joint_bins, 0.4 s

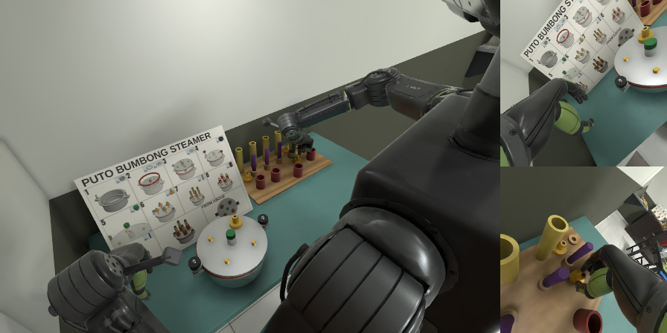R joints 82 37 -109 83 58 -90 133, 531 -308 859, 0 0 -100, 19 -98 0, 11, tips 15 29 124, 16 66 125, 6 43 74, -10 40 66, -21 39 59. L joints 8 25 33 126 49 -111 -22, 369 368 972, 0 0 -100, -93 36 0, 41, tips 15 -19 124, 23 -75 125, 6 -75 125, -10 -40 66, -22 -39 60. Torso joints 461. Base. Camera 11 356 1470, 61 -49 -62, -66 -75 -6

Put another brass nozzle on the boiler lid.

128 128 128 128 128 128 128 15 128 131 128 128 126 129 128 128 129 128 128 129 128 128 128 128 128 128 128 128 128 128 108 128 128 128 128 128 128 128 128 128 128 128 128 128 128 128 128 128 128 128
